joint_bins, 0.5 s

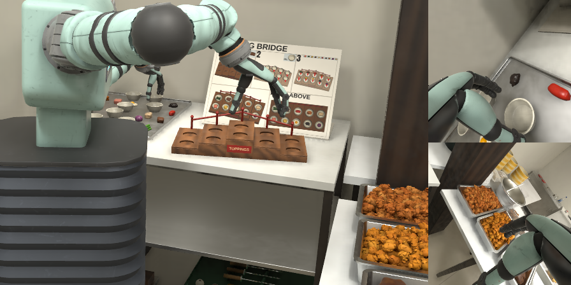R joints 82 84 -67 141 -142 92 -126, 389 -209 284, 0 0 -100, 100 0 0, 81, tips 13 -10 103, 18 89 104, 3 89 105. L joints -12 27 60 99 50 -91 35, 179 700 64, 0 0 -100, -48 -88 0, 72, tips 13 3 104, 18 -82 105, 4 -82 105. Torso joints 325. Base. Camera 188 -1416 641, 9 94 -33, 100 -8 4

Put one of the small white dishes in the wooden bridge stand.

128 128 128 128 128 128 128 255 128 128 128 128 128 128 128 128 128 128 125 125 122 122 140 122 228 128 128 128 128 128 128 128 128 128 128 128 128 128
